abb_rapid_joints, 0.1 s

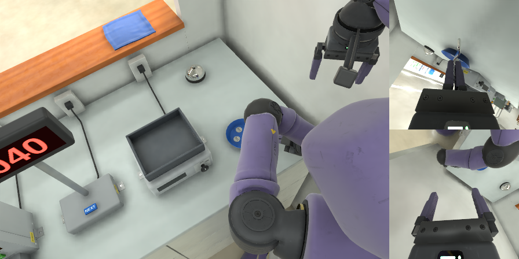R joints 135 -9 -86 45 -57 115 -117, 322 65 418, 0 0 -100, 0 100 0, 68. L joints 91 11 -129 97 58 -97 11, 374 135 53, 40 66 -63, -89 12 -44, 2. Torso joints 405. Camera -67 166 827, 46 27 -85, 27 -95 -15
T_ROB_R: MoveAbsJ [135.2,-9.1,-86.1,44.7,-56.7,115.3,-117.1], vmax, fine, tool0;
T_ROB_R: g_MoveTo 68.0;
T_ROB_L: MoveAbsJ [91.3,10.6,-129.3,97.3,57.5,-97.0,11.0], vmax, fine, tool0;
T_ROB_L: g_MoveTo 2.4;
Set_torso [404.5];

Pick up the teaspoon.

T_ROB_R: MoveAbsJ [135.1,-9.1,-86.1,44.7,-56.7,115.2,-117.1], vmax, fine, tool0;
T_ROB_L: MoveAbsJ [90.6,16.0,-132.7,104.8,39.5,-91.1,4.9], vmax, fine, tool0;
T_ROB_L: g_MoveTo 0.0;
